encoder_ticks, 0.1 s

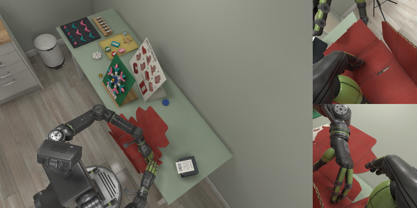R joints -12 21 12 128 76 -43 -43, 434 -188 936, 62 45 -64, 52 37 77, 96, tips 15 -10 123, 21 106 124, 4 107 125, -13 107 122, -29 105 102. L joints 73 16 -83 83 89 -56 -27, 462 -81 867, 1 0 -100, -3 100 0, 96, tips 15 12 123, 21 -105 125, 4 -106 125, -12 -107 122, -28 -103 103. Torso joints 397. Base. Camera 171 -390 2444, 34 33 -88, 82 -57 10
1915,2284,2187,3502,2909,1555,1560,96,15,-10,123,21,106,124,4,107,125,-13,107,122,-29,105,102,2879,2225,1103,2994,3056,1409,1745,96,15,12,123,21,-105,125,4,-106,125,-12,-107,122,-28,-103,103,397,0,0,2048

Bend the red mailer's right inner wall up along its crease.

1936,2297,2174,3507,2915,1539,1578,96,15,-8,123,21,106,124,4,106,125,-13,107,122,-28,105,102,2880,2216,1089,2981,3053,1391,1747,87,16,13,123,21,-106,124,6,-96,127,-12,-106,122,-28,-104,102,397,0,0,2048
